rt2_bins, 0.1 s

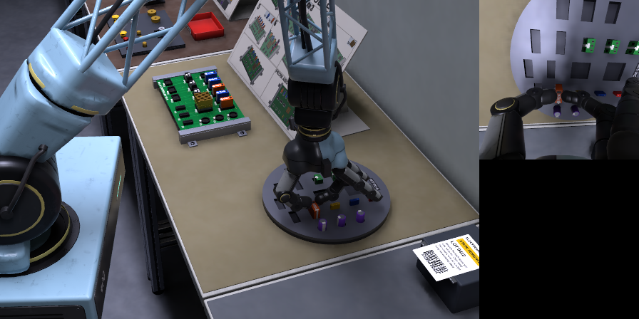R 521 295 34, 6 2 -100, 96 26 6, 6, tips 0 -16 158, 30 120 161, 0 14 160, -30 120 161. Camera 346 -684 919, 2 79 -62, 100 -3 0

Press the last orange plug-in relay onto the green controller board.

0 128 128 133 128 128 128 255 128 129 127 128 126 129 128 127 127 128 126 130
